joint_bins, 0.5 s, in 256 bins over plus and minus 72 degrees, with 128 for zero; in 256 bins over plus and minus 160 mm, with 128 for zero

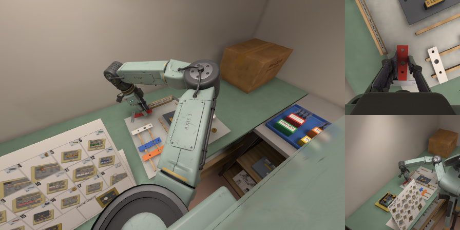R joints 56 109 -100 98 -82 95 -28, 714 -147 49, -13 -30 -95, -92 39 0, 26. Torso joints 615. Base. Head -30 48. Camera 224 -39 543, 58 -34 -74, -50 -87 0

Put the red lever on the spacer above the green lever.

126 128 128 127 127 128 124 42 128 128 128 128 128 128
